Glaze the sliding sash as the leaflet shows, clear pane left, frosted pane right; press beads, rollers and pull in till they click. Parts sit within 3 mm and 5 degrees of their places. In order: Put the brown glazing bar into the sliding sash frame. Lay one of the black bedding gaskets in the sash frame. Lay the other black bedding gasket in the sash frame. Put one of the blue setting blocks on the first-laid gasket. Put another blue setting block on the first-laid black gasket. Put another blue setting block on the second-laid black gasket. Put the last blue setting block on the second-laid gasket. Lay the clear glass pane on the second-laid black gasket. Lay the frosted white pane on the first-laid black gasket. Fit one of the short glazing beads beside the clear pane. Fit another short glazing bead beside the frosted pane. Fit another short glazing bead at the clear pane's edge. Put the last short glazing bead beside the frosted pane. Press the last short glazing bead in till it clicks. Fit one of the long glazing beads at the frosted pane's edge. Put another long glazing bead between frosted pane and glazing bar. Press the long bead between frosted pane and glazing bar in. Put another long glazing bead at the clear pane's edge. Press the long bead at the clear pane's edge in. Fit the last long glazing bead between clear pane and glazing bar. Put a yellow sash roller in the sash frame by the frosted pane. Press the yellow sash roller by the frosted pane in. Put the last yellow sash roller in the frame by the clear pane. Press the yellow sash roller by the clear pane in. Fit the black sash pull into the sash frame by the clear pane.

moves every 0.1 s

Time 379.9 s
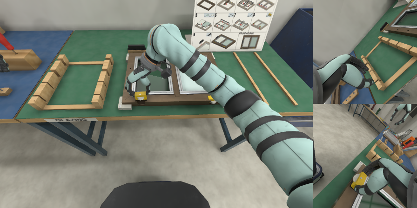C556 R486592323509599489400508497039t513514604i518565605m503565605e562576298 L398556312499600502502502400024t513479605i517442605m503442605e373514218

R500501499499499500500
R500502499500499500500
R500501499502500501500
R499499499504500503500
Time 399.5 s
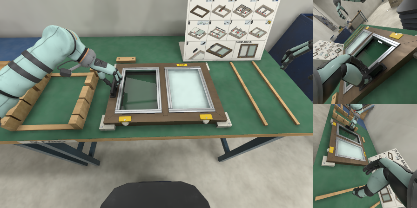C556 R597558315500600501427500569052t513507604i518572606m503571605e631557245 L457594336505600498400505493006t513470604i518452605m504451605e392567280

hold
hold
L499499499
L500496499
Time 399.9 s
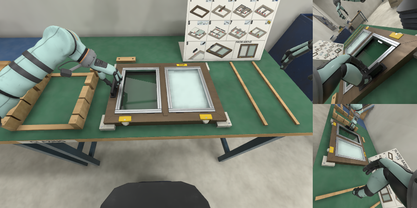C556 R597558315500600501427500569052t513507604i518572606m503571605e631557245 L457594336505600498400505493006t513470604i518452605m504451605e392567281

L500496499
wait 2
L499497498t502488496i499508497m500505498
Lt501500500i500501500m500501500
Lt500501500i500499500m500499500
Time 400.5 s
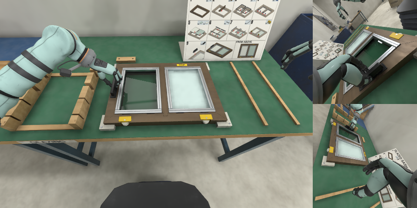C556 R597558315500600501427500569052t513507604i518572606m503571605e631557244 L457594336505600498400505493009t513472604i518451605m503450605e391567280

L499495499t500501500i500499500m500498500
L499488499t500501499i500498499m500498499
L499481499t500499500i500501500m500500499
L498472493t500505500i500494500m500495500
